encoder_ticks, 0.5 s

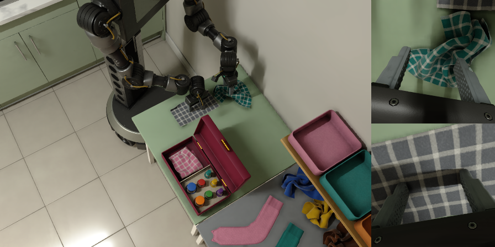R joints 12 -4 -35 71 -5 -82 60, 431 -43 14, 5 -2 -100, -35 -94 0, 69. L joints 19 -4 -12 82 -47 -88 -62, 528 97 122, 20 -7 -98, -83 52 -21, 60. Torso joints 944. Base. Camera 857 -807 1753, -22 34 -91, 80 60 3
2184,1998,1655,2861,1991,1112,2730,69,2260,2004,1912,2981,1517,1044,1338,60,944,0,0,2048

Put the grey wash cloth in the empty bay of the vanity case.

2185,1997,1656,2855,1991,1118,2730,64,2261,2003,1912,2979,1517,1045,1338,60,944,0,0,2048
